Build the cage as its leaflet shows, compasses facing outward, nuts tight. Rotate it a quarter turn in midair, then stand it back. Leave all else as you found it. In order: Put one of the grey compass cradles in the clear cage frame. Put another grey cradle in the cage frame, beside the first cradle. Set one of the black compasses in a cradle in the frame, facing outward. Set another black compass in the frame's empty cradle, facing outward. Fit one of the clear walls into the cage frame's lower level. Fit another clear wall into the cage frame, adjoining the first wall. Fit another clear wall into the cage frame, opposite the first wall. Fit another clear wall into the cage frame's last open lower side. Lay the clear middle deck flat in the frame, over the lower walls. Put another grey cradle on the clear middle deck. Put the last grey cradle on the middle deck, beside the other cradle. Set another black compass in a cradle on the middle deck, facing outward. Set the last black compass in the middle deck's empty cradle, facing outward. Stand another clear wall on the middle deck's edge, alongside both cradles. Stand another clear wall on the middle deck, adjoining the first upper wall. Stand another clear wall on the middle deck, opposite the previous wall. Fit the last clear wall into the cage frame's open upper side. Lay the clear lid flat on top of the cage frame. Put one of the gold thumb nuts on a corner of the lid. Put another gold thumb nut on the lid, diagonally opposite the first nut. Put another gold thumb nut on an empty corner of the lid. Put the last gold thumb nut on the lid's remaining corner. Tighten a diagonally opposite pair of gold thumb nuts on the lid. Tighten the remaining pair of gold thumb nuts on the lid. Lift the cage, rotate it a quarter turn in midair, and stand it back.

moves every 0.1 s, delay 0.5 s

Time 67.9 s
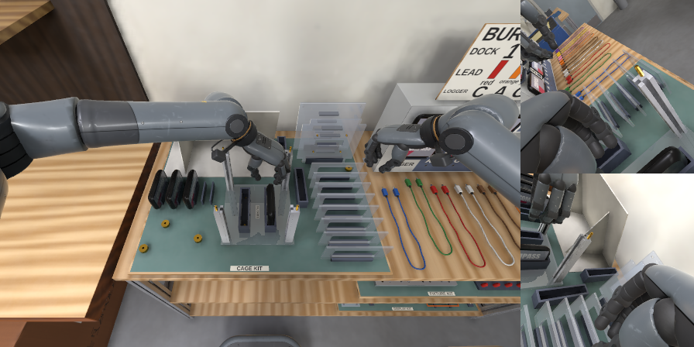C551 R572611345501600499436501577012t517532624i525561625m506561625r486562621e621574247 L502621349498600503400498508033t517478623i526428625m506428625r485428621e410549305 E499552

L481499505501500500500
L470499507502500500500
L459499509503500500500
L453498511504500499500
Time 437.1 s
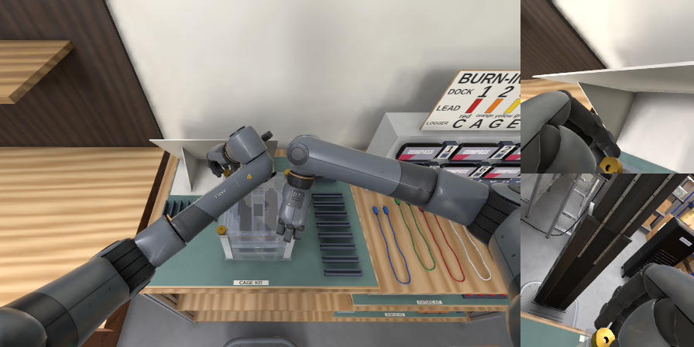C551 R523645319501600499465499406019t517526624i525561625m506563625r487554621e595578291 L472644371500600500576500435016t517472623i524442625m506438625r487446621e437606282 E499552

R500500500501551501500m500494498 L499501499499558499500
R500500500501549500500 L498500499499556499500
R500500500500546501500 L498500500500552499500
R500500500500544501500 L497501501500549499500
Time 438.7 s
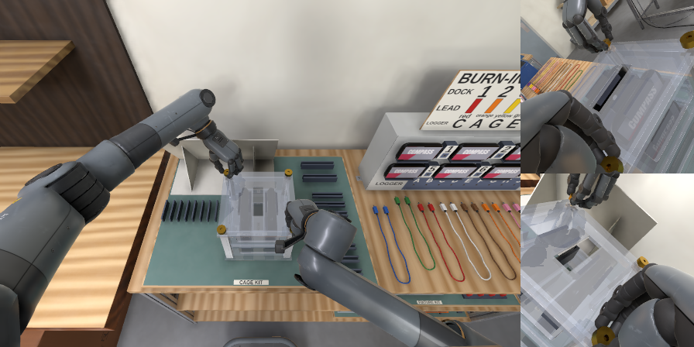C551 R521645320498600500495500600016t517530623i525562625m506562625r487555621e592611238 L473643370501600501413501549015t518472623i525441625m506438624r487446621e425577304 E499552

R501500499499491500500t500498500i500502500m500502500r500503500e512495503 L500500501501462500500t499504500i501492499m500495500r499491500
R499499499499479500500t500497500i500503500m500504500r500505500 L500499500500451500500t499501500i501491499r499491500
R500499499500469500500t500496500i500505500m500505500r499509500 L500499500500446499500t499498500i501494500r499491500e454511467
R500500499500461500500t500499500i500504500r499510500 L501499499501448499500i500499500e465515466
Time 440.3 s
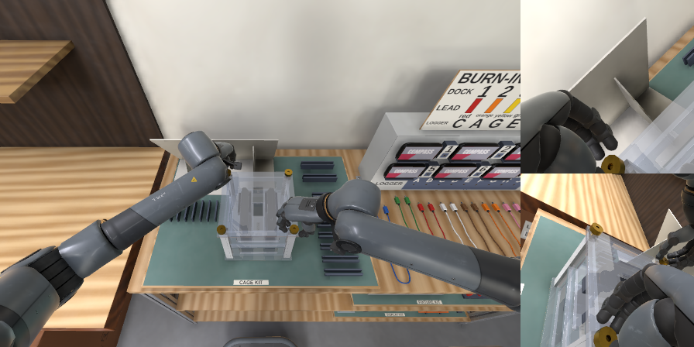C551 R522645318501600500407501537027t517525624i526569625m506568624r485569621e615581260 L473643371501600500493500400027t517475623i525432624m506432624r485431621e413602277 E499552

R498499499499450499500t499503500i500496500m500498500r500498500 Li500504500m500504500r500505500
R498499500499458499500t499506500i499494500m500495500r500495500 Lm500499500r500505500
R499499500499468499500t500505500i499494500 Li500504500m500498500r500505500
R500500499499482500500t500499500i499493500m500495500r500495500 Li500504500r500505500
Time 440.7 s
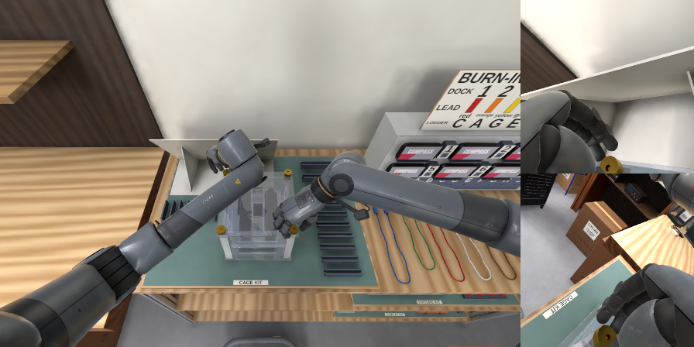C551 R523645318500600500407500463027t517525624i526569625m506568624r485569621e610576276 L472644371501600500567499425024t517474623i525433624m506433624r486433621e433607280 E499552

R500500498500493500500i499493499m500495500r500495500 Li500504500r500506500
Ri500499499m500495500r500495500 Li500502500r501506500
Rt500506499i500497499m500501500r501493500 Lt500495500m500501500r500498500
Rt501512498i500496499m500501500 Lt501491498i500504498m500502499
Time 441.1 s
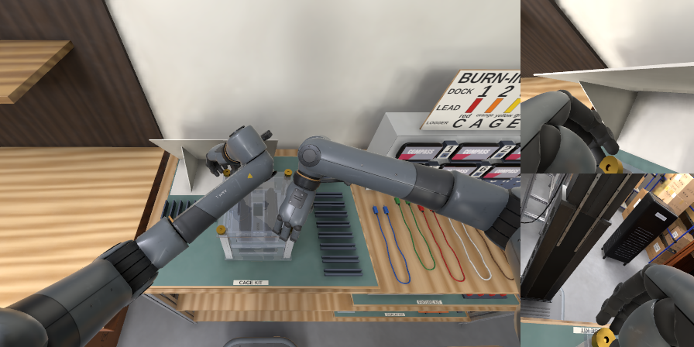C551 R523645319501600499453500412023t517527624i525566625m506566624r486567621e598577290 L472644370501600500579500438022t517475623i525437624m506437624r486440621e439606282 E499552

Rt501511498m500501499 Lt501487497i499507497m500503499
R500500499500503500500t501511498i500494499m500498499 L501500499500502500500t500494499i500503499m500501500
R499500499500514500500i500494498 L500500499500513500500t500496499i500503499e484500498
R499500499500527500500t501510497 L499500499500527500500t501495499i500505499m500501500
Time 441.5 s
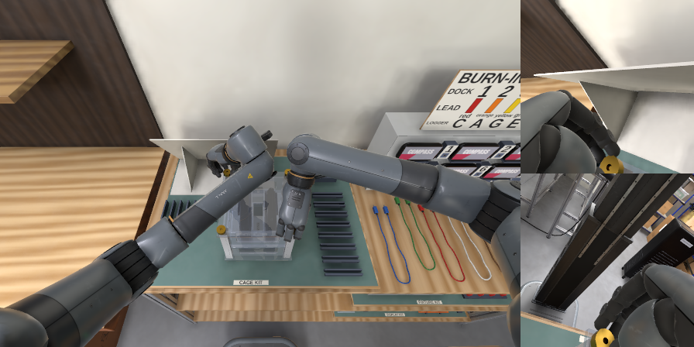C551 R523645319501600499468499405019t517525624i525560625m506561625r486561621e594577292 L472644371500600500579500438022t517476623i525439625m506434624r487447621e439606282 E499552

R499500499500541500500t502512497i499493498m500497499 L499501499500541500500t501493498
R499501499500552500500t502513497i499493498e533496468 L500501499499552500500t501492498i500506498
R499501499500556500500t502514496i499492497 L500501499499557500500t501490498
R499501500500556501500 L499501499500556500500t501490498i500506498m500502500e453481495
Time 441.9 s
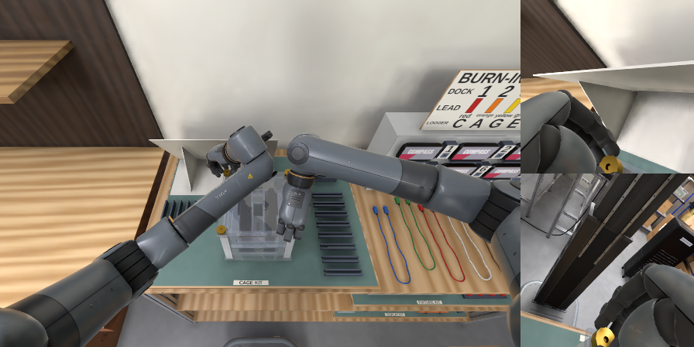C551 R523645319501600499467499406017t517528624i525561625m506562624r487555621e594577292 L472644370500600500578500437017t517471623i525440624m506436624r487443621e439607281 E499552

R500501500500555501500t503513496m500496498 L499500499500554499500t501488497i499508498m500503499r500501500
R500500500501552501500 L499500500500551499500
R499500500501550500500e509519459 L498501501500550499500m500504499
R500500500500548500500 L498501501500548499500
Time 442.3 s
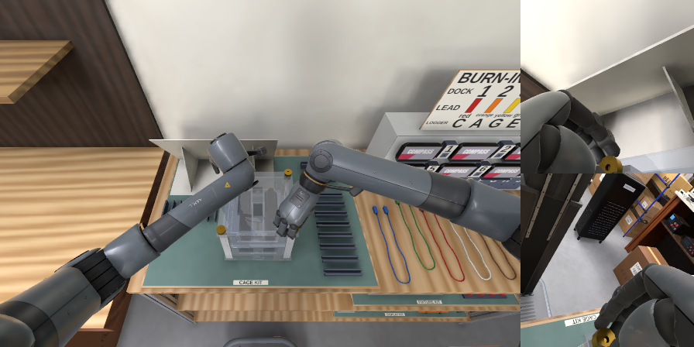C551 R522645319501600499420500440016t516528624i525560625m506562624r487555621e605577282 L473644371499600500531500405017t517472623i525440624m506437624r487443621e423606278 E499552

R500500500500549501500 L498501501499548500500
R500500501501550500500 L498500502499549500500
R500500501501551499500 L498500502499550499500
R501500501501553499500 L498500502500552499500
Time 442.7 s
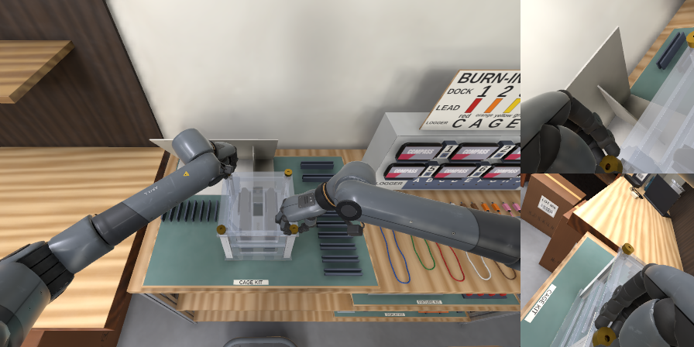C551 R522645319500600498402501517016t516529623i525561625m506563624r487555621e615576267 L473643370499600500452500412016t517471623i525440625m506437624r487443621e406596279 E499552

R501500501500555499500 L499500502500554499500
R501500500500548499500t503511497i499490497m500494498 L500500502499547500500
R501500500500536499500t502508498i499492498m500496498 L500500502499535500500t500492498i499507498m500502499
R501500500500520499500t500503499i500497499m500499499 L501500502500520500500t500497499i500502499m500501499
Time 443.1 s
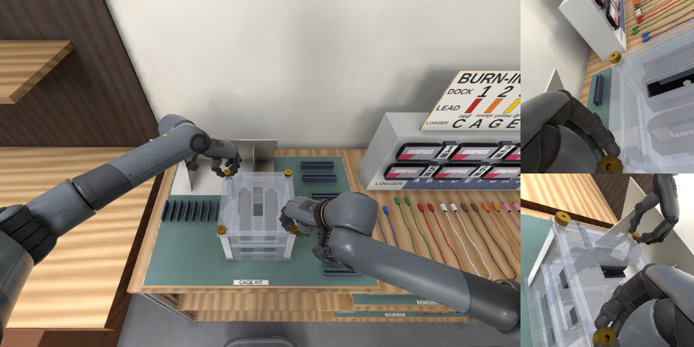C551 R521645319499600498438500579016t516530623i525561625m506563624r487555621e610593249 L473643370499600501406499466016t518471623i525440625m506438624r487444621e404584289 E499552

R501500499500507499500t499500500i500501500m500501500r500501500 Lt500501500i500499500m500499500r500499500
Rt499499500i500501500m500502501r500502500 Lt500501500i500499500r500498500
R501500499500497499500t500498500i500502500m500502500r500503500 L501500501500498501500t499502500i500499500m500498500r500497500
R501500500500486499500t500497500i500502500m500502500r500503500 L502500501500487501500t499502500i500498500m500497500r500497500
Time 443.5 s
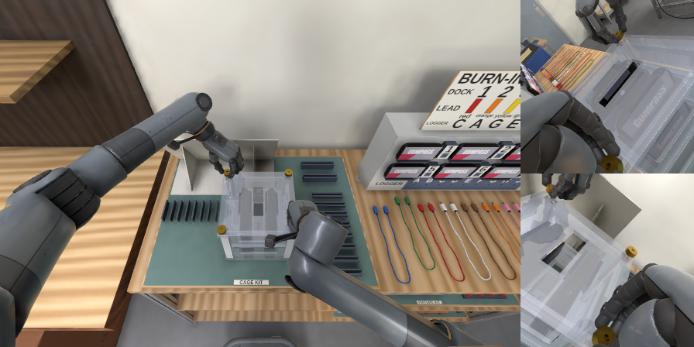C551 R521645319498600500510500600016t517530623i525562625m506563624r487555621e590612239 L473643370501600501408501539016t518471623i525440625m506438624r487444621e422578302 E499552

R501500500499473500500i500503500m500503500r500503500e532484504 L502500501500473500500t499504500i500497500m500496500r500496500
R501500500500459500500t500499500 L501500500500459500500i500497500
R500500499500448500500i500503499r499506500 L500500499500449500500
R500499499500446500500t500499500r499509500e551451525 L500499499501447499500t499500500i500496499m500499500r500495500
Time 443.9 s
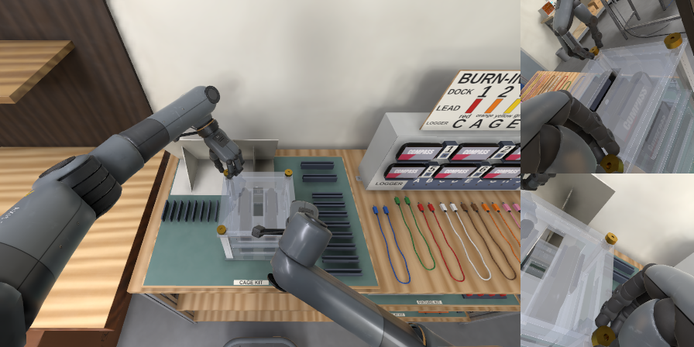C551 R521645319499600501528500596019t517529623i525564625m506565625r487556621e583615239 L473644370501600500416501555019t519472623i525438625m506436624r487443621e428576305 E499552

R500499499500447500500 L500499499501448499500t499498500r499493500e471520465
R500499500500449501500 L501500500501451499500i500498500
R501499501500451501500 L502501501501452499500e496526473
R502499502500452501500e509456543 L502500502501452499500
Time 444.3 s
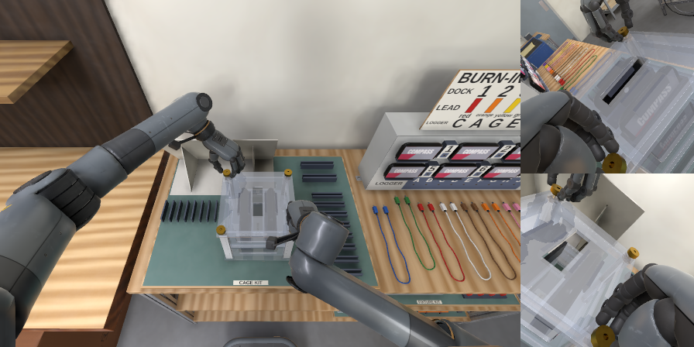C551 R521645319499600500490500599025t517526623i525567625m506568625r486560621e595608240 L473643370499600500402499520026t518476623i525435625m506433624r486438621e416580299 E499552

R502499501499453500500 L501500501501452500500
R501498501499451500500 L501500501501452500500t500500501
R500498500499448501500e480497538 L500500501501449500500
R500499500499444501500 L500500501500445501500
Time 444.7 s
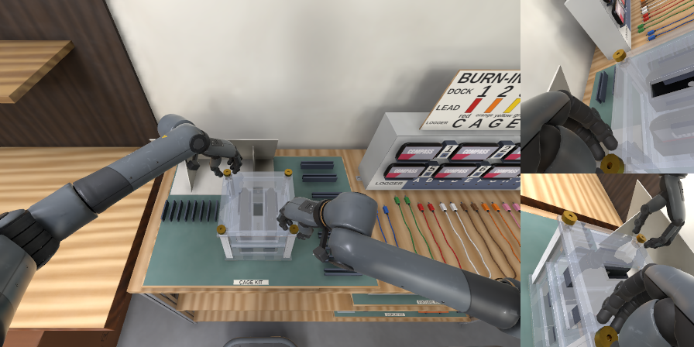C551 R521645318500600499422501563026t517526623i526569624m506568625r486568621e614587254 L473643370499600500416499446027t517475623i526431624m506432624r486432621e403588285 E499552

R500499501499442500500 L500501501500442501500
R499499501499442500500t500502500i500499500m500498500r500498500 L500501501500443501500t500496500i500503500m500502500r500503500
R499498501499451500500t500504500i500496500m500495500r500495500 L499500500500452501500t500493500i499506500m500505500r501506500e546500514
R499499500500462499500m500495500 L500499499500464502500
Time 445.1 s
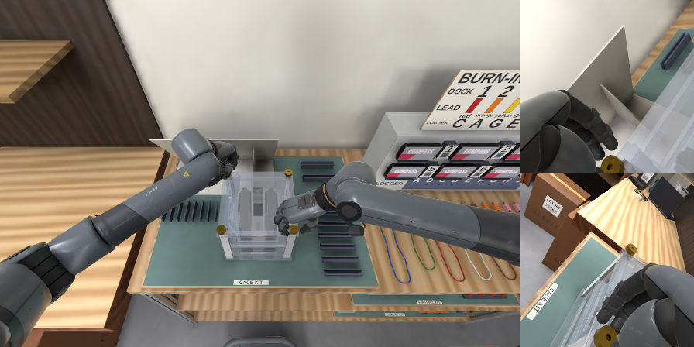C551 R523645318501600499400501496026t517525623i526569624m506568625r485569621e614573272 L473643371501600500472500404027t516475623i525431625m506432624r485431621e409600277 E499552

R499499499500478499500t500499500i500496500m500495500r500495500 L500500499500479502500t501499499i499506500m500505500r501506500
Ri500496500m500495500r500495500 L499500499i499506500m500505500r501506500
Ri500496500m500499500r500495500 Li500504500m500500499r501506500
Ri500496500r500495500 L500500499t501490498i500502499m500500499
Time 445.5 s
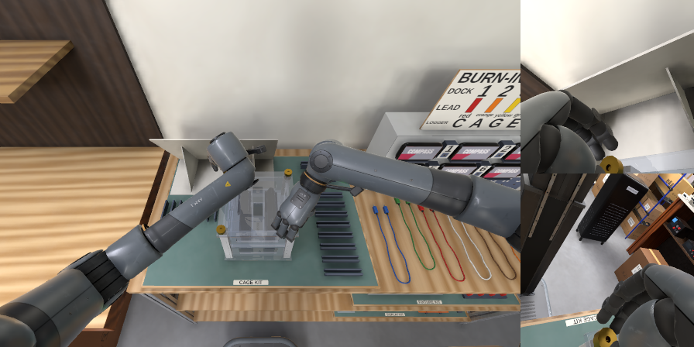C551 R523645318501600499436500423026t517526623i525569624m506568625r486568621e601575287 L472644371502600500552499415026t516474624i525432625m506432624r486432621e429607278 E499552

R500500500500501500500i500496500r500495500 L500500499500501500500t501485497i500504498m500501499
R500500500500512500500t500502500i500500499m500498499r500497500 L500500499500512500500t500488498i500503498
R499500500500525500500t500506499i500498499m500497499 L499501499499525500500i500505498m500503499
R499500500500540500500t501509499i500497499 L498501499499539500500t500489497i500506498m500504499e460501489
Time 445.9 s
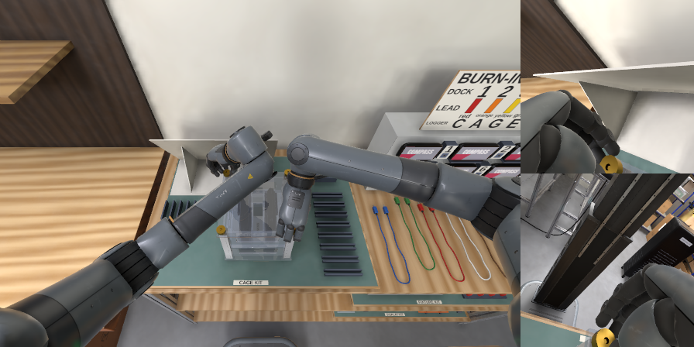C551 R523645319501600499468499405021t517525623i525564624m506562625r486562621e594576293 L472644371500600501579500438019t516473624i525439625m506437625r486440621e439607282 E499552

R499500500500551500500t501509498i500496499m500496499e534495469 L498501499500551500500t500487497
R499500500500556500500t501509498i500496499 L498501499500557500500t501486496i500506498
R499500500501557500500t501509498i500495499m500494498 L498501500500557500500t501485496i500506498
R499500501501554501500t501510497i500494498e525500459 L498501500500553500500m500504498
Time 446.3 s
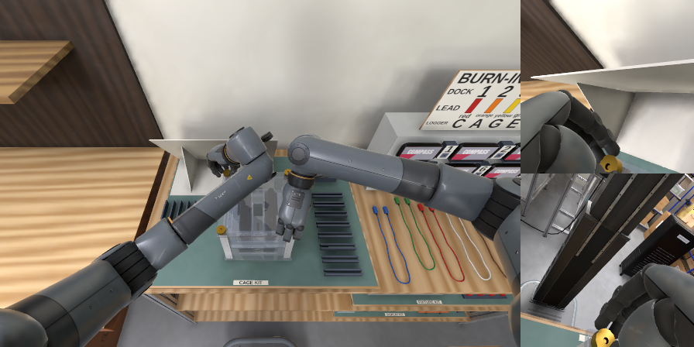C551 R523645319501600499461499408020t517525623i525561625m506562625r487556621e595576292 L472644370500600501574500433017t517471624i525439625m506436624r487443621e437607281 E499552

R500500501500551501500e517513457 L498501501500551500500t500485496
R500500501500550501500m500493497 L498501502500550499500t500486496
R500500501501550500500t502509498 L498501502500550499500
R500500501501550500500e488544454 L498501502500549500500
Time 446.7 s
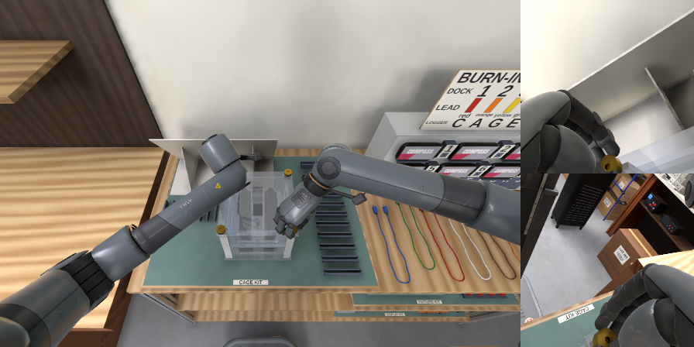C551 R522645319501600498410500455016t517529623i525560624m506562625r487556621e608574280 L473644371500600500513500401016t516471624i525440624m506437624r487443621e418605277 E499552

R501501502501550500500 L498500503499548500500
R502501501501551500500 L498500503499549499500
R502501501500553499500 L499500503500552499500
R502501501500554499500 L500500503500554500500
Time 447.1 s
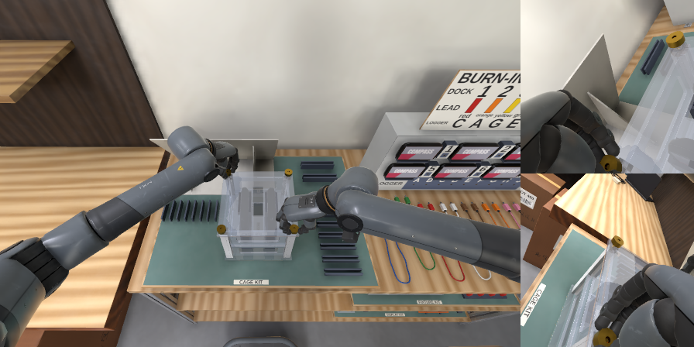C551 R522645319500600498405501531015t516529623i525560624m506563625r487556621e616579263 L473643370499600500440500420016t517470624i525440624m506437624r487443621e404594280 E499552

R502500501500547499500e452534489 L501500503499546500500t499487497i499508498m500505499
R503500500500536499500t501506499i500495499m500494498 L502500503499535500500t499490497i500506498m500504499
R503500499500520499500t500502499i500498499m500498499 L503499502500520500500t500497499i500502499m500502499
Rt499500500i500501500m500501500r500501500 Lt500501500i500500499m500500499r500499500
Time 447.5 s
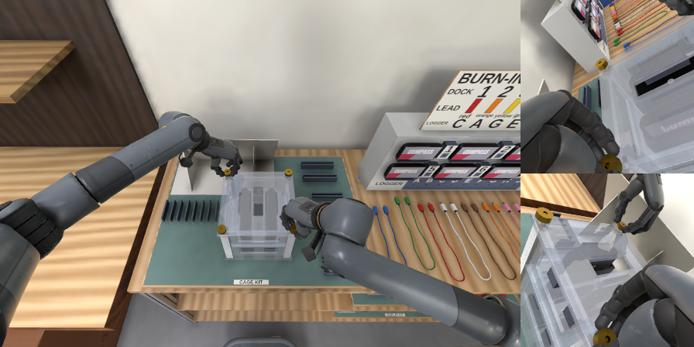C551 R521645319498600499452500588015t517530623i525561624m506563625r487556621e606599245 L473643370499600500402500481016t517470624i525439624m506436624r487443621e407583292 E499552

Rt499499500i500501500m500502500r500502500 L503500501t500501500i500499500m500499500r500498500
R502500499500497499500t499498500i500501500m500502500r500503500 L503500501500498500500t499501500i500499500m500498500r500497500
R501500500500486499500t500498500i500502500m500502500r500503500 L503500501500487500500t499502500i500498500m500497500r500497500
R501501500499473499500t500497500i500502500m500503500r500503500 L502500501500474500500t499503500i500496500m500496500r500496500
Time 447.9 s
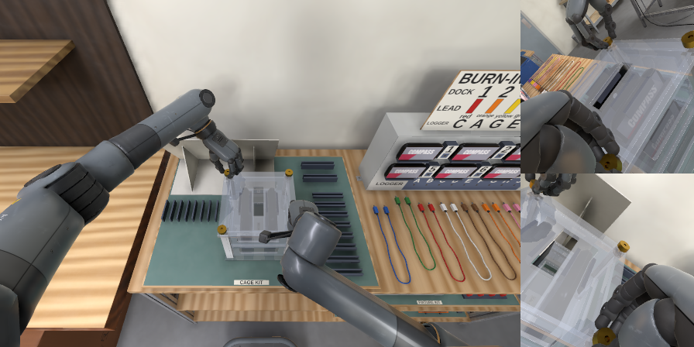C551 R521644320498600501518500598016t518530623i525561624m506563625r487556621e587614239 L473643370501600500412500547016t517469624i525438625m506436624r487443621e425577304 E499552

R501501499499459500500i500502500e545471508 L501500500500459500500i500497500m500499500
R499500498500448500500 L500500499501449500500t500502499
R499499498500445500500t500501500i500502500m500502500r500502500 L500500498501447500500t500501499e460518463
R500499499500446501500t500501500m500502500r500503500 L500500499501447499500i500499500r500496500e474524463
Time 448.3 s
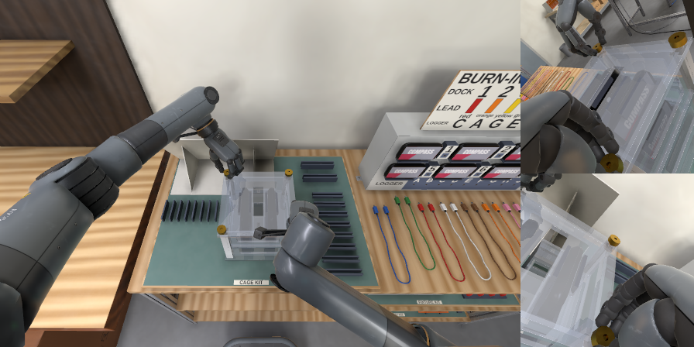C551 R521644319499600501523499597020t518528623i525564625m506565625r486558621e585615239 L473643370501600500414500551020t518472624i525436625m506435624r486442621e427576305 E499552

R501499501500448501500r500505500 L501500501501449499500t500499500m500499500r499493500
R501499501500449501500t499499500i500501500r499507500 L502499502501451499500i500499500e499527472
R501499501499450501500m500499500e507457546 L501500501501451499500
R503500501499451500500 L501501501501451500500
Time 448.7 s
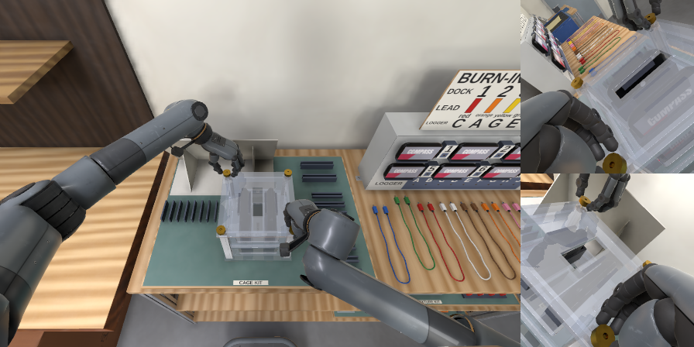C551 R521645319500600499467500594025t518525623i525566625m506568625r486560621e602603242 L473644370499600500400499497026t517475624i525433625m506432624r486438621e410582295 E499552

R502499500499450500500 L501500501501450501500
R500499500499446500500 L501500501501447501500
R499499500499443501500m500501500 L500500501501444501500
R500499500499442500500 L499501501500443501500e549512509
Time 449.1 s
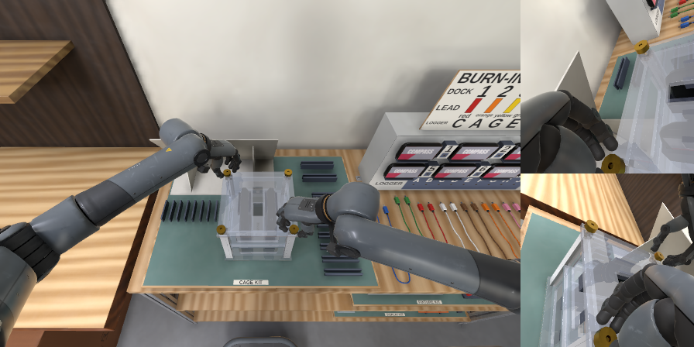C551 R521645318500600499410501543026t517526623i525568625m506570625r486566621e615581259 L473643370500600500430500428027t517475623i525432625m506432624r486432621e404592281 E499552

R500499500499445500500t500503501i500496500m500495500r500496500 L499501501500447501500t500496500i500504500m500503500r500505500
R499499500499454500500t500504501i500495500r500495500 L500500500500456501500t500495500i500505500m500504500r501506500e540497516
R499499500500467499500t500504500i499495500m500494499r500495500 L500500499500468502500i500505500r501506500e524491517
R499499499500483499500t500501500i499495500m500494500r500495500 L499499499500484502500t500502500i500505500m500504500r501506499
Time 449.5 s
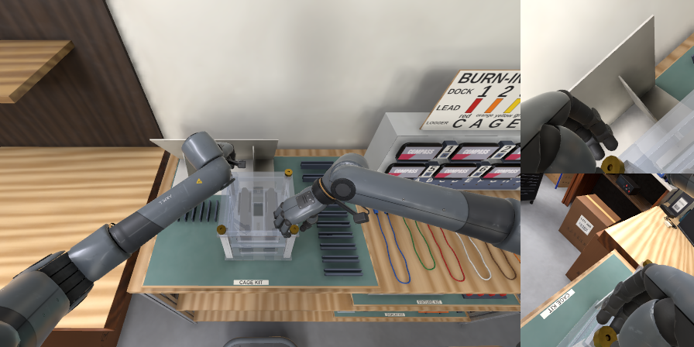C551 R523645319501600499405501470026t517525623i525568625m506568625r485569621e611574277 L473643371501600500499500400027t517475623i525432625m506432624r485431621e416604276 E499552

Ri499495500m500499500r500495500 L499499499499495501500i500505500m500504500r501506499
R499499499500499500500i499494500r500495500 Li500505500m500499500r501506500
R500500500500499500500i499494500r500495500 Lt501497500i500501500m500499500r500503500
R500500500t500507498i500498499m500497499r500495500 Lt501492499i500503499m500501500
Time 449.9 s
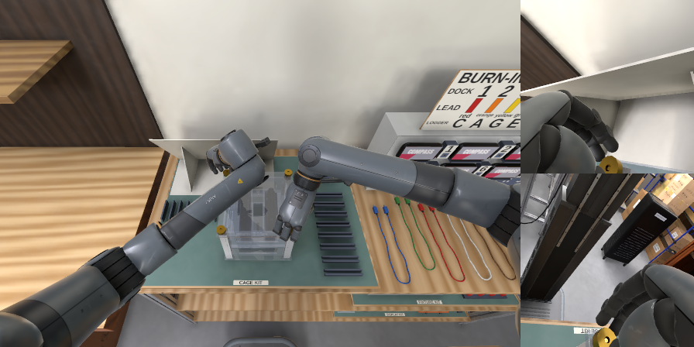C551 R523645318501600499454499411021t517527624i525565625m506565625r486566621e597575290 L472644370502600500569499427022t517473623i525435625m506434624r486435621e435607280 E499552

Rt500512497i500496498m500495499
Rt501516495i499493496m500494498 Li500505499m500503500
Rt501515496r500499500 Lt500493498i500506498m500503499r500501500
Lt501492498
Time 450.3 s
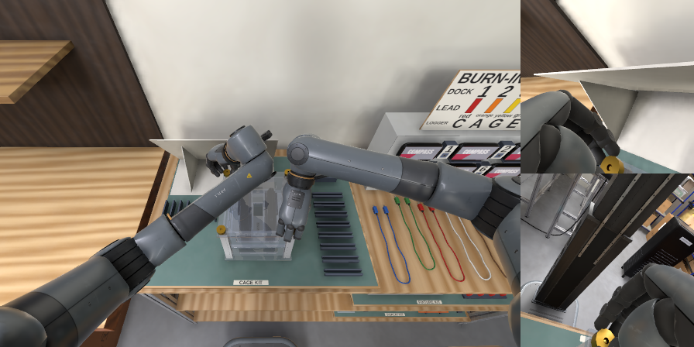C551 R523645319501600499467499405018t517526624i525560625m506563625r486560621e594575293 L472644371500600500579500438020t516475623i525439625m506437624r486442621e438606283 E499552

L499501499t501491498i500506498m500503499
hold
Lt501490498
Lt501489498i499507498m500503499
